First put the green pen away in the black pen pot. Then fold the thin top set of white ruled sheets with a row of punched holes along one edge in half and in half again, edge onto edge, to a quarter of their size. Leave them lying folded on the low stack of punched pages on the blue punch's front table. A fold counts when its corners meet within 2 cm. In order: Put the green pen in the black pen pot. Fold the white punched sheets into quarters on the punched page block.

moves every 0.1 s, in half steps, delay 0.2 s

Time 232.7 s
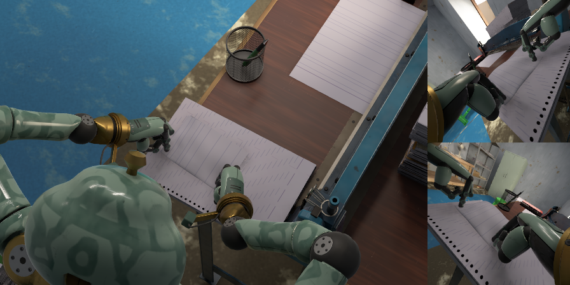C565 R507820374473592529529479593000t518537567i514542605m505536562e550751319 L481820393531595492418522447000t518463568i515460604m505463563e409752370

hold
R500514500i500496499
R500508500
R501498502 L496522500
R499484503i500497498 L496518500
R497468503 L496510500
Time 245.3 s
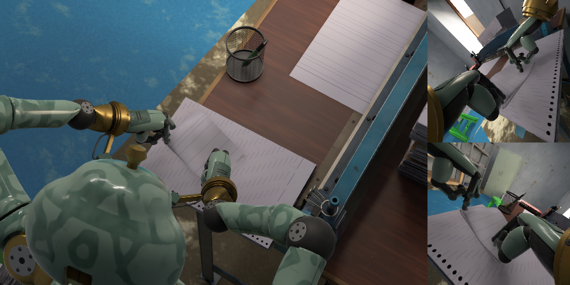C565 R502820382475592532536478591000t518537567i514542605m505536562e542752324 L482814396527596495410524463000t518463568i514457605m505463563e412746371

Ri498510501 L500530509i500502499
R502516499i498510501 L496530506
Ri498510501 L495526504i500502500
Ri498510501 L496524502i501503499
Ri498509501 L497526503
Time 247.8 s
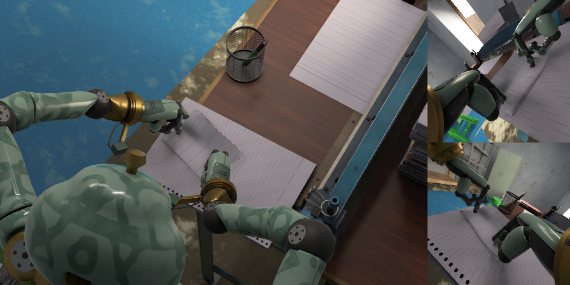C565 R502820382475592532535478591000t518537567i514544606m505536562e541752324 L487820403529596495410525463000t518463568i515461604m505463563e417754375

Ri499505500
Ri499505500
Ri499505500 Li499497501
Ri499504500
Ri499504500 L499514503
Ri499504500 L501502502499498503500i499496501
Ri499505500 L505482502499494503500
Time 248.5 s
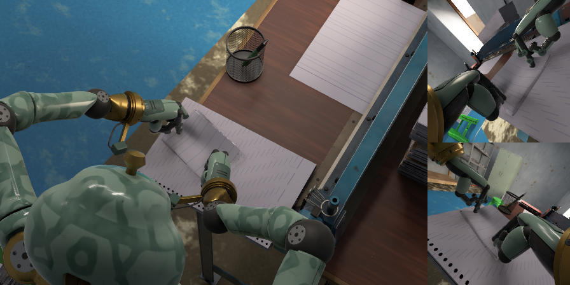C565 R502820382475591532536478591000t518537567i514543605m505536562e541752324 L487820403528596495410525463000t518463568i514460605m505463563e417753375

Ri499506500 L514462502498492501500
Ri498507501 L521462504500494500500
L524486509i500499500
L519510513
L508524514
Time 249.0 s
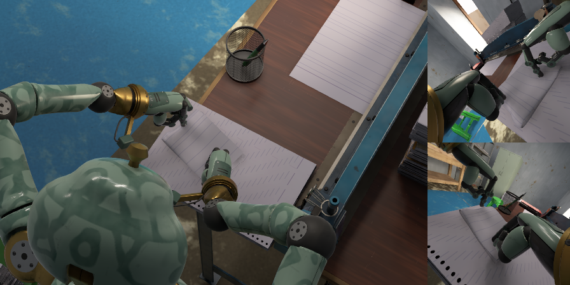C565 R502820383475592532536478591000t518537567i514542604m505536562e542752324 L490813405528596496412524459000t518463568i514460604m505463563e420747375

L500530509i500499500
Ri499504502 L498528505i500499500
L497526503i500499500
L497526503
Ri499501501 L497526503
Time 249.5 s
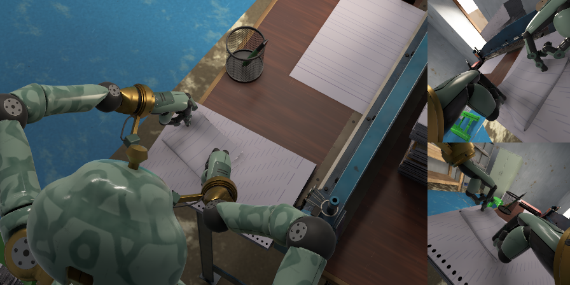C565 R502820382475592532536478591000t518537567i514544605m505536562e542752324 L491819407528596496412524459000t518463568i515462604m505463563e422753376

L497522503
Ri499500500 L499520503
Ri500499500 L499514503i499499500
Ri500498500 L499502503
Ri500498499 L501478502
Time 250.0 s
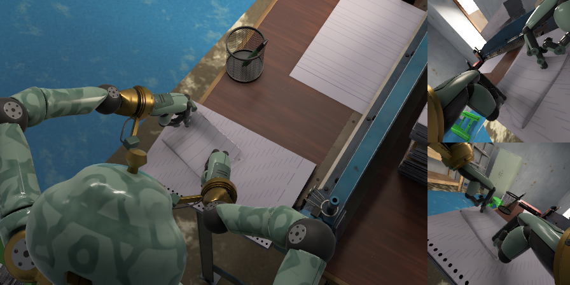C565 R502820382475591532536478591000t518537567i514544606m505536562e541752324 L491820407528596496412525459000t518463568i515461604m505463563e422754376

L511462504
Ri499500500 L525464506
Ri500499500 L527482508i499498501
L518510507e523506507
Ri499500500 L509526509i500499501
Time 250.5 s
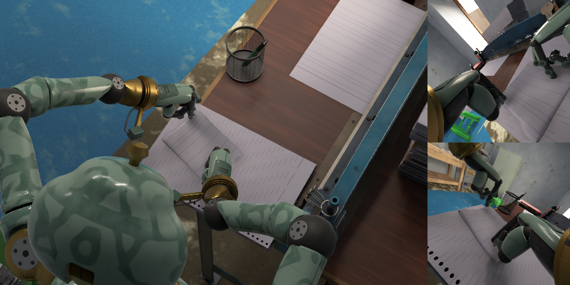C565 R502820383475592532536478591000t518537567i514540604m505536562e542752324 L495813409528596496412523459000t518463568i515462604m505463563e425748376

L502530510i500499500
L499528507
L495526504500498500500i500498501
L495526504i499498501
L498522505
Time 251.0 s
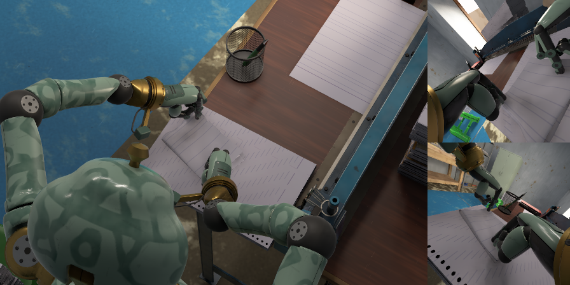C565 R502820382475591532536478591000t518537567i514541605m505536562e542752324 L496819411528596496412524459000t518463568i515460604m505463563e428753378

L497520503
Ri500498499
Ri500497499
hold
Ri500496499 Li499498501
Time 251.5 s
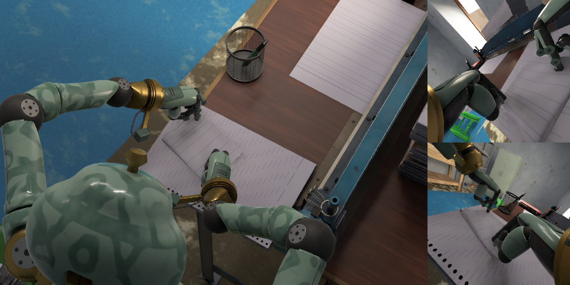C565 R502820382475591532536478591000t518537567i514543605m505536562e541752324 L496820411529596496412525459000t518463568i515461604m505463563e428754378

Ri500496498
Ri501495498
Li499497501
Ri500498499
L497518503
L497512503i499496501
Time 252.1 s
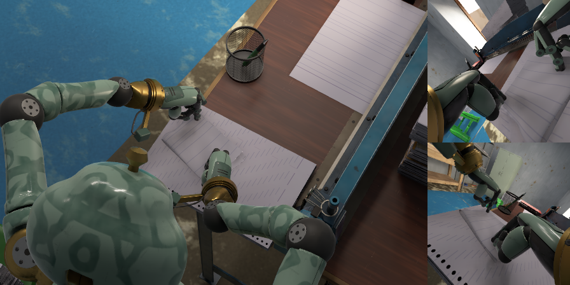C565 R502820382475591532536478591000t518537567i515540604m505536562e541752324 L496820411529596496412525459000t518463568i515461604m505463563e428754378

R502514499 L499502503
R501512497 L503488501i499496501
R500504496i500499500 L504470498
R499494494i500499500 L500454496i499495501
R499478492 L492448492i499497501
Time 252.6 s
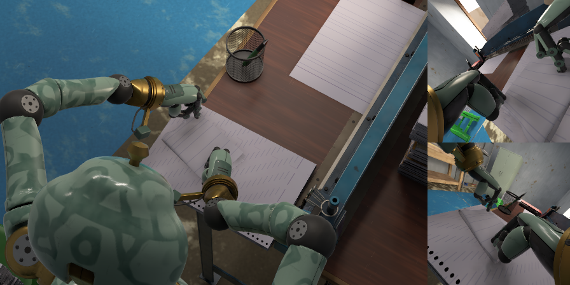C565 R502820383475592531536479591000t518537567i515538604m505536562e542751324 L496817412528596495412524458000t518463568i514460605m505463563e427750378

R499460492 L482450495i500499500
R499450487i499500500 L472460497i500501500
R502450479i500501500 L462470499
R505456467i500502501e517468479 L457480502
R507462451 L455486502
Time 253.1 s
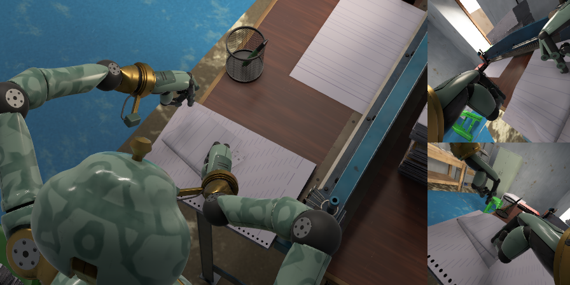C565 R502810381475592531536479591000t518537567i515538604m505536562e542742321 L490805412528596496412524458000t518463568i514459605m505463563e422741374

R510472448i500501500 L461490500
R507480457i500501500 L472494497
R503488472 L483496497
hold
Ri500501500 L499500498
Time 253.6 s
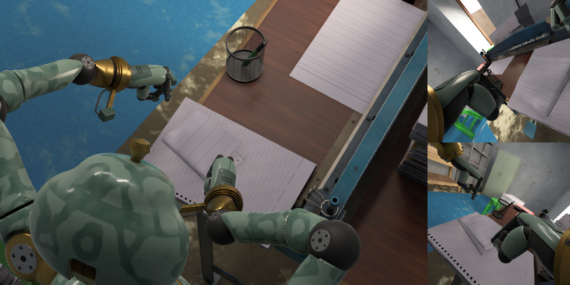C565 R504802370475592531536479591000t518537567i515538604m505536562e547735315 L481803413528596496412524458000t518463568i514460605m505463563e416740371

R501502497
hold
Ri499500500
hold
Ri500501501
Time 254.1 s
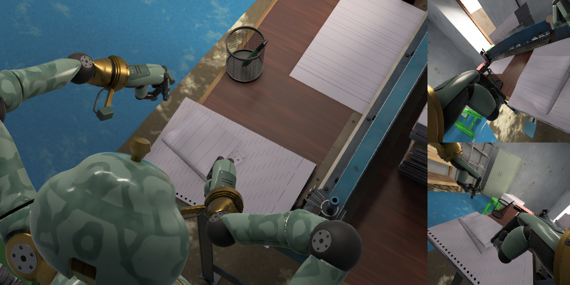C565 R504802370475592531536479591000t518537567i515538604m505536562e547735315 L481803413528596496412524458000t518463568i514460605m505463563e416740371

Ri500502501
Ri500502501
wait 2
R508500499501502502500 L503498488499500498500
R519502503501502506500 L509496476498498495500
R532506508503502512500 L519494459496496491500
R548508514503502516500 L530492441494496485500
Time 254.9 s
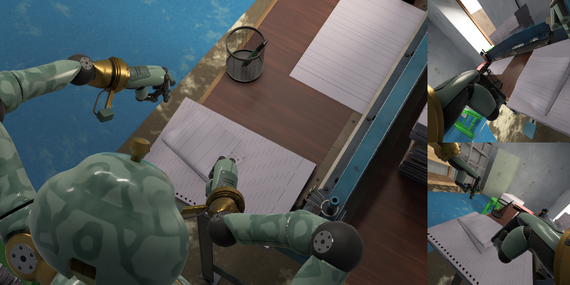C565 R506802371474591531537480591000t518537567i515540605m505536562e549736314 L482803411530595495413525458000t518463568i514460605m505463563e415740371

R553514520502502514500 L536496429494496485500
R545522528503504512500 L537502426495498489500
R533530536 L538508428497500493500
R524536540 L536514434498500496500
R513538534 L530518445499500498500
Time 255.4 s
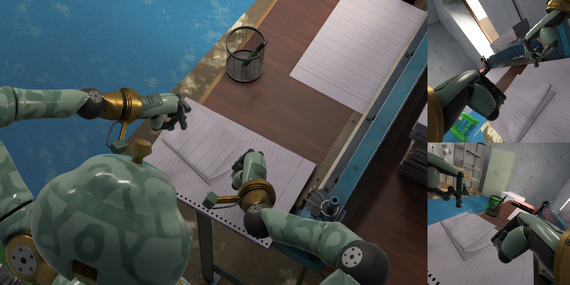C565 R517807378464587533541483590000t518537567i515540605m505536562e557743311 L492803393540591492417532454000t518463568i514460605m505463563e411743369

R505538522 L521520458
R500536511 L514520472
R497534503 L509516481
R496528500 L506510489
R497522499
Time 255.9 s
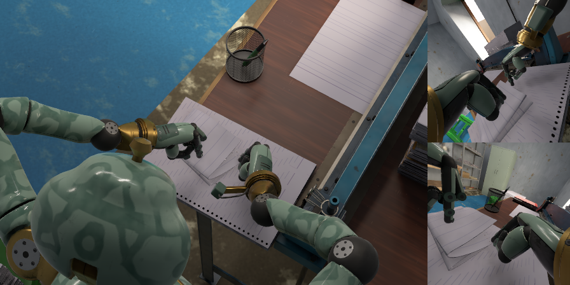C565 R519818385464587533541483590000t518537567i515540605m505536562e556753315 L498808383540591492418532453000t518463568i514460605m505463563e414748372

R499516498 L500500496
R501510497
R500512496i499501500
hold
Ri499501500 L503502501
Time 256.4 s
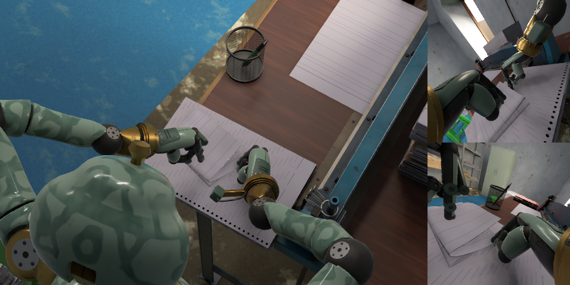C565 R519821385464587534541482589000t518537567i515539604m505536562e555756316 L498808382541591492418533454000t518463568i514460605m505463563e414749373

R501510497i499502501
hold
R500510496498500501500 L501506497
L502516499
Ri499503501 L502524499
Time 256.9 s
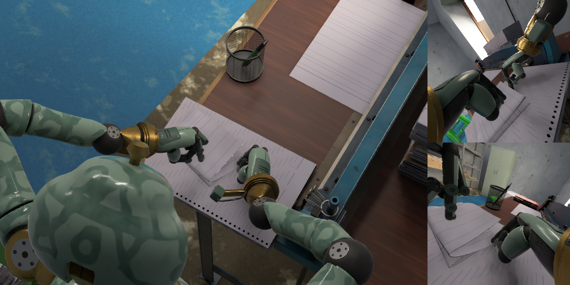C565 R519821385464587534541482589000t518537567i515539604m505536562e555756316 L498809383541591492418533454000t518463568i514460605m505463563e414749373

L501530497
L502532495
Ri499504501 L500528491
L498520490
L496516491
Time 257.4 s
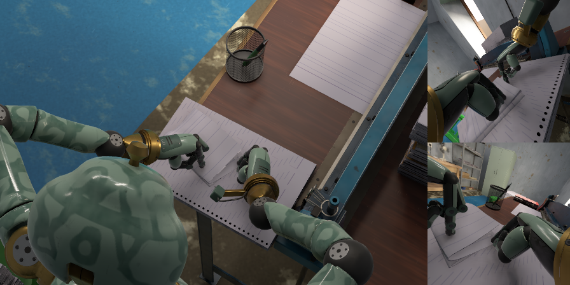C565 R519820385464587534541482589000t518537567i515539604m505536562e555756316 L498817382541591492418532454000t518463568i514460605m505463563e415756374

L496512491
L496506491
L494506492
Ri499505502 L494508492
L498510495
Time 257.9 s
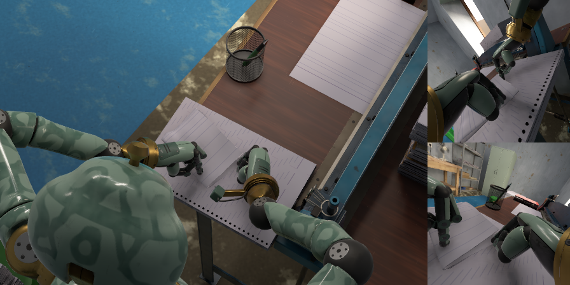C565 R519821385464587534541482589000t518537567i515538604m505536562e555756316 L497820380541591492418533454000t518463568i514459605m505463563e413759373

L500516496
Ri499505501 L500518496498500501500
L501520497i501504499
Ri499504501
Ri499503501 Li501506498
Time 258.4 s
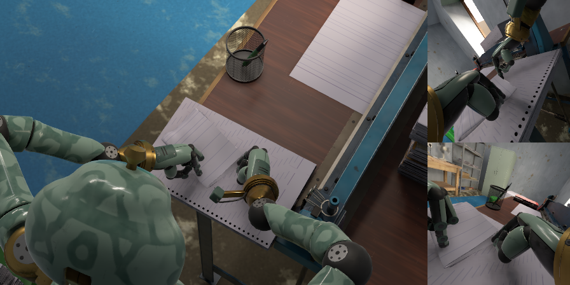C565 R518820385464587534541482589000t518537567i514541605m505536562e555756316 L496820380542590492418534454000t518463568i514456606m505463563e413760373

Ri499503501 Li501507498
Ri499502501
Ri499501501 Li501508497
Li501508497
Li501509497
Ri499501500
Li502510497
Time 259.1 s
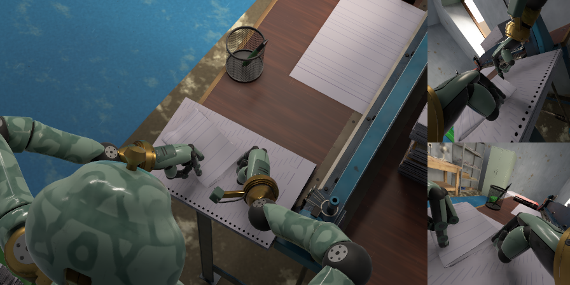C565 R518820385464587534541482589000t518537567i514541605m505536562e555756316 L496820380542590492418534454000t518463568i514457605m505463563e413761373

L504518498
Ri499500500 L502516499i502510496
Ri500499500 L503512497
L503508497
Ri499502501 L502504495
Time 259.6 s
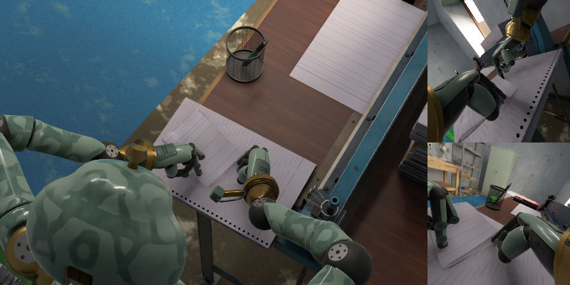C565 R519820385464587534541482589000t518537567i515539604m505536562e555756316 L496820380542591492418534454000t518463568i515460605m505463563e413760373

Ri499504501 L499502494
Ri499505501 L499500492i500507497
L499498492
L499498492i500503499
Ri499503501 L498500495
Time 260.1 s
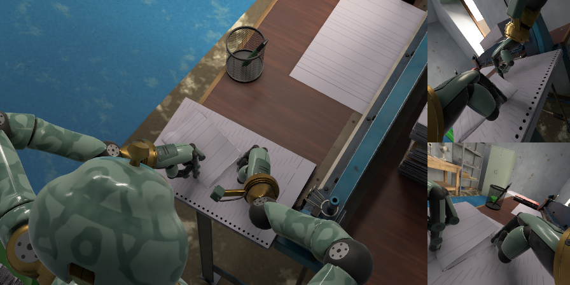C565 R519821385464587534541482589000t518537567i515538604m505536562e555756316 L496820379541591491418533453000t518463567i516466602m505463563e413759373

L498502495i500502499
Ri499504501 L499504494i500501500
Ri499505501 Li500501500
L501502497
Li499500500
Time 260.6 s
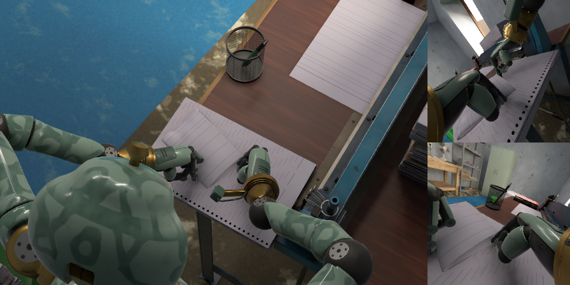C565 R519821385464587534541482589000t518537567i515538604m505536562e555756316 L496820378541591491418533453000t518464568i515465603m505463563e412759373

Ri499506502 Li499499500
hold
Li499499500
Ri498506502 Li499497501
Li498497501
L502502499i498496501
L503504501
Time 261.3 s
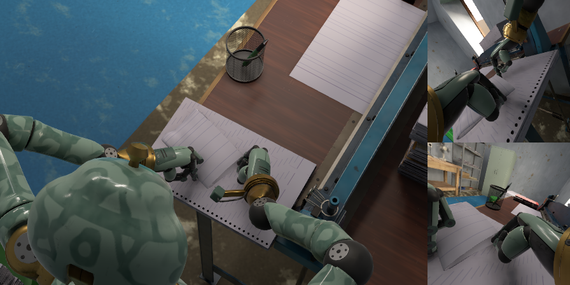C565 R519820385464587534541482589000t518537567i515540604m505536562e555756316 L496820378541591491418533454000t518464568i515463603m505463563e412760373

Ri498506502 Li498496501
hold
Li498495502
hold
Li498494502
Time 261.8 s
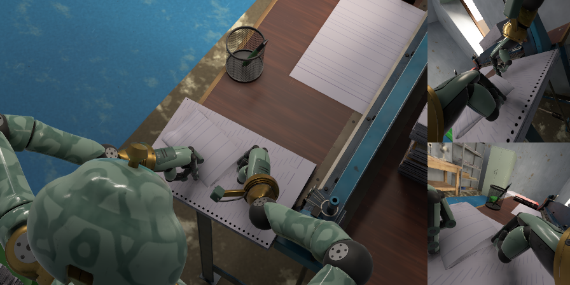C565 R519820385464587534541482589000t518537567i515540604m505536562e555756316 L496821378541591491418533454000t518463568i515462604m505463563e413760373

R501512497499502503500i498507502 L500498500i498495501
R501512497502504504500 L499492498i498495501
R501512497502506504500 L501484497e489494496
R501512497502510505500 L504476500e494486496
R501512497504512509500 L510474509
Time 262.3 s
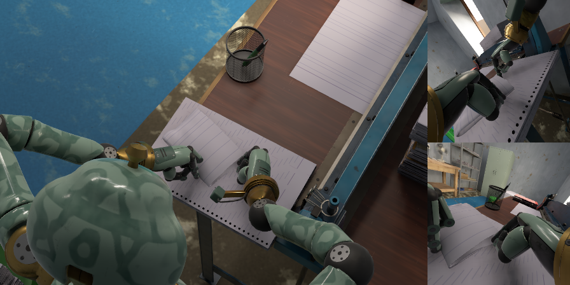C565 R519820385463585536544482588000t518537567i514540605m505536562e556757315 L495819378541591492418533453000t518463568i514459605m505463563e412759373

R501512497505512511500 L519478518
R501512497505514511500e506534493 L524492524
R501510497505514511500 L527506525i498495501
R501510497505514511500 L520518520
R501510497507514510500 L512524512
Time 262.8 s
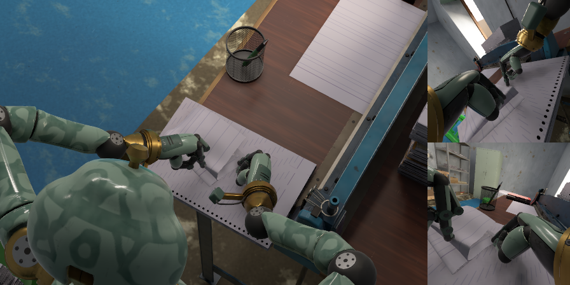C565 R519821385460579546556482581000t518537567i514540605m505536562e558763313 L500815383541591491418532454000t518463568i514460605m505463563e416755375

R501510497506514508500 L506522504
R499510498503512507500 L502520499
R499508498502508505500i498507501 L501516497i498496501
R500508500502504504500 Li498497501
L501506497
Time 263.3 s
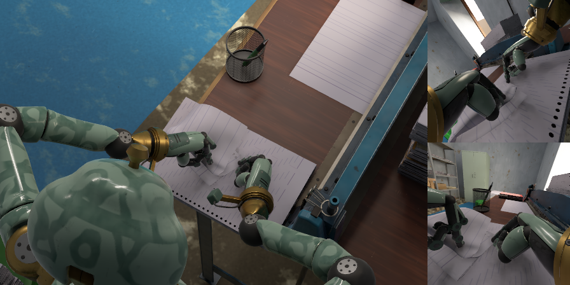C565 R519821385460574554566482573000t518537567i514541605m505536562e558768313 L502819385541591491418533454000t518463568i514459605m505463563e418760376

Li498498500
Ri498507502
Ri499501501 Li499499500
Ri500500501
Ri500498500
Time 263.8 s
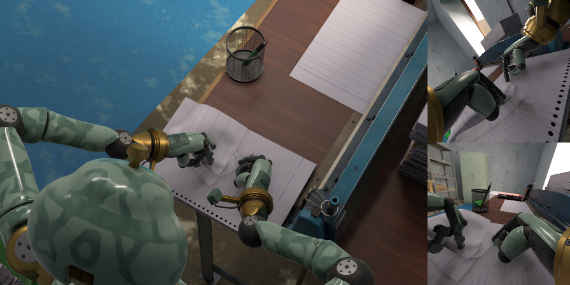C565 R519821385459573555566482573000t518537567i514541604m505536562e558768312 L502820385541591492418533453000t518463568i514458605m505463563e418760376

R499508498498500501500i500496499 Li499500500
Ri501495498 L499504494i499501500
L499502492
L497502488i499502499
Ri500497498 L494502485
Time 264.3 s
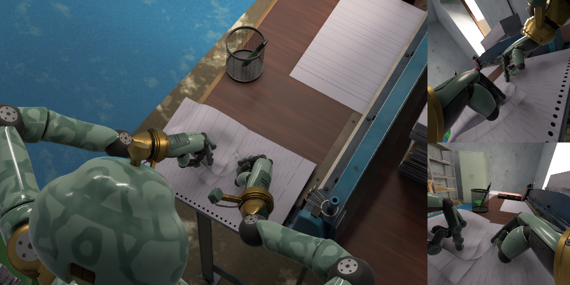C565 R519821385460573555567483573000t518537567i515537603m505536562e558768312 L502820385541591492418533453000t518463568i514458605m505463563e418760376

R496506495i500497499 L493502484
Ri500497499 L491502484i500503499
L491502484i500504499
L492502486
L492502488i500504499
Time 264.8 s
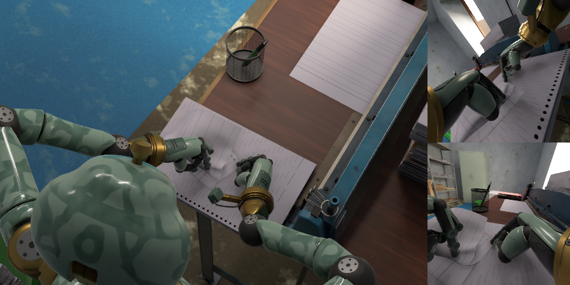C565 R519821385459573554567483573000t518537567i516533602m505536562e558768312 L500820382541591492418533453000t518463568i514458605m505463563e416760375

L493498490
L495494494
Ri500501500 L498484496
L500476496i499500500
L500466496i500499500
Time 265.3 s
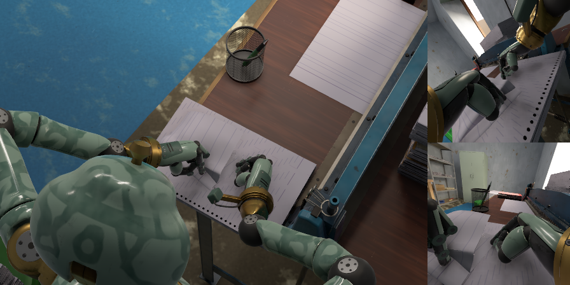C565 R519821385459573554566483573000t518537567i516533602m505536562e558768312 L498818381541591491418533453000t518463568i515462604m505463563e414758374

Ri499503501 L499460498i500498501
L501462497
L501468497i500499500
Ri499502501 L501478497i500499500
L501486497
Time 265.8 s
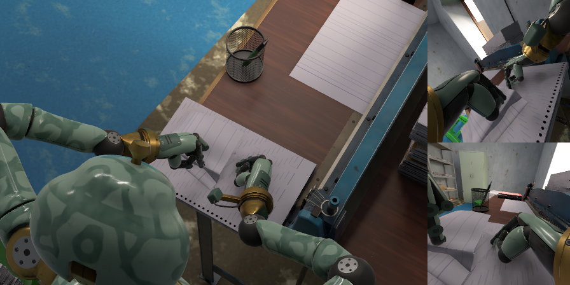C565 R519821385459573554566483573000t518537567i516534601m505536562e558768312 L498808380541591491418533454000t518463568i515461604m505463563e413750373

Ri500501501
hold
Li499499501
hold
hold
Ri499502501 Li500498501
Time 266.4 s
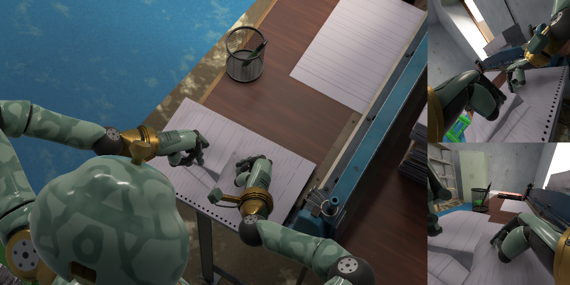C565 R519821385459573554566483573000t518537567i516533601m505536562e558768312 L498807380541591491418532453000t518463568i515461604m505463563e413748372

L498498496i500499501
hold
Ri499503501
hold
hold
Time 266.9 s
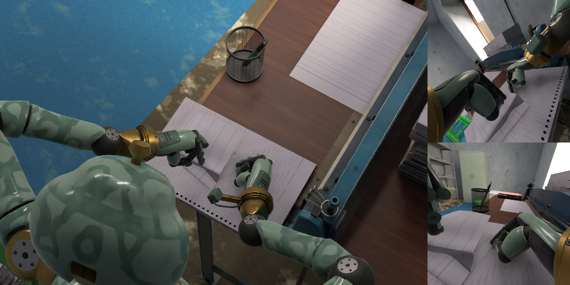C565 R519821385459573554566483573000t518537567i516533601m505536562e558768312 L498806380541591491418533453000t518463568i515460605m505463563e413748372

L502496505
L504492518
L505492535
L507494550
L508498562
L509504568
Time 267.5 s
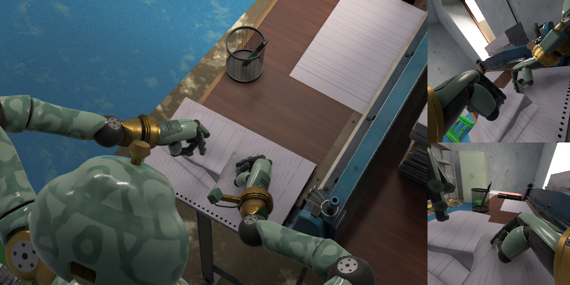C565 R519821385459573554566483573000t518537567i516533601m505536562e558768312 L499805388541591491418532454000t518463568i515460605m505463563e416746373

L508514558
L507524541
L504534524
Ri499502501 L502538510
L500536500
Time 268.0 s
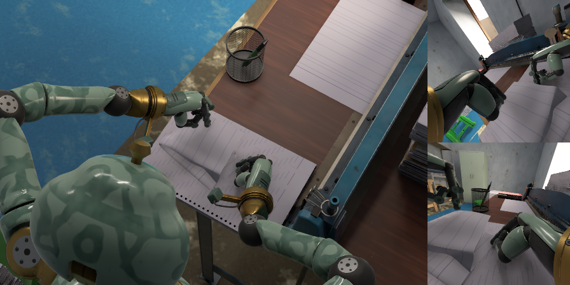C565 R519821385459573554566483573000t518537567i516533601m505536562e558768312 L501810402541591491417532454000t518463568i515460605m505463563e421751376

L501534497
L502528495
L502522495
L502514495
L501508493
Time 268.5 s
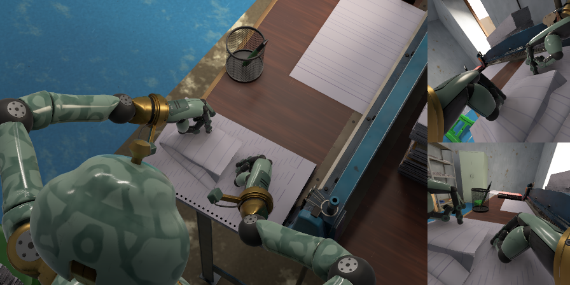C565 R519821385459573554566483573000t518537567i516533601m505536562e558768312 L501819402541591491418532454000t518463568i515460605m505463563e422759377

L501504488
Ri499501501 L502502486
L502502486
L502502486
L503502483
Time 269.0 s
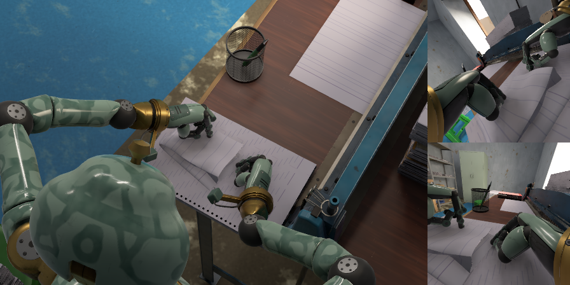C565 R519821385459573554566483573000t518537567i516533601m505536562e558768312 L502820400541591492418533453000t518463568i515459605m505463563e421760377

L503502483
L502502486i499501500
Ri499502501 L501502487
Ri499503501 L500502489
L500502491i500502499
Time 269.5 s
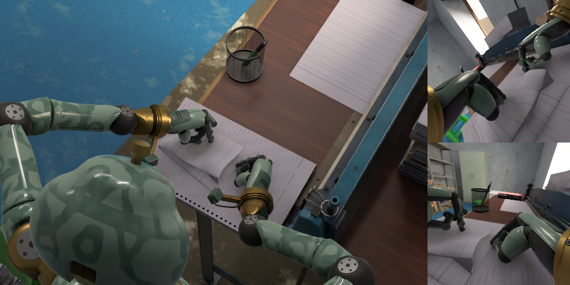C565 R519821385459573554566483573000t518537567i516532601m505536562e558768312 L502820397541591492418533453000t518463568i514459605m505463563e420760376

Ri499504501
Ri499505502
hold
hold
L502500495
L502498495
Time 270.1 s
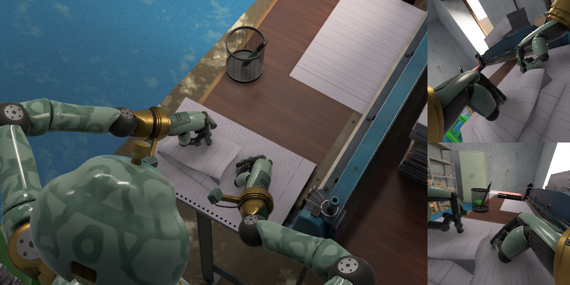C565 R519821385459573554566483573000t518537567i516533601m505536562e558768312 L502820397541591492418533453000t518463568i515462604m505463563e420760376

L501490497
L501482497
Ri499504502 L501470497
L503462497
Ri499503502 L505462491i499496501
